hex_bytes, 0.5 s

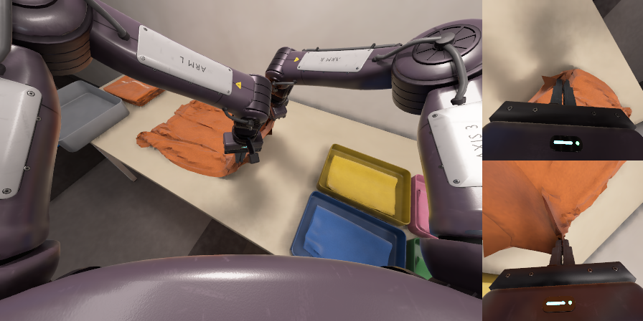R 126 483 567, 5 92 40, -30 -37 88, 2. L -9 482 344, -12 99 7, -98 -11 -17, 2. Base. Head 0 55. Camera 640, 0 82 57, 100 1 0

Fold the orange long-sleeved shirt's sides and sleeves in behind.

843770979800800800FF181F7D4995800800800FC8800800800800800
